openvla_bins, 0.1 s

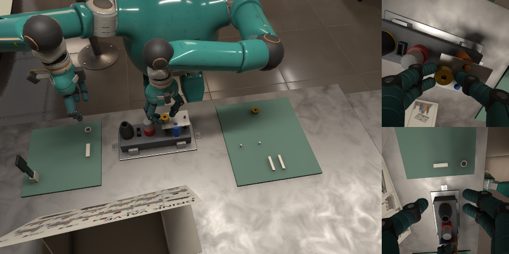R -296 -55 785, 0 57 82, -14 -82 56, 48, tips 0 -33 146, 12 32 146, -12 32 147. L -76 -34 870, 0 57 82, 90 -35 25, 24, tips 0 21 146, 12 -19 146, -12 -21 146. Base. Camera 821, 1 -57 -82

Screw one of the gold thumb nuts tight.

128 128 128 128 128 128 98 128 128 128 128 128 128 128 128 128 128 128 127 128 128 128 54 128 128 128 128 128 128 128 127 129 128 128 128
